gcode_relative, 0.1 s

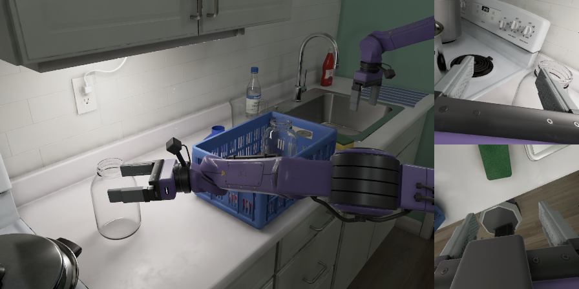R 564 -334 187, 0 0 -100, -24 -97 0, 94. L 726 573 205, 73 67 -9, 68 -74 0, 94. Camera 113 924 620, 61 -66 -43, -73 -68 0

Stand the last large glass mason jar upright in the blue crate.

T2 G91 G1 X2.5 Y-6.8 Z0.3 A-1.0 B1.8 C-2.0 S94.0
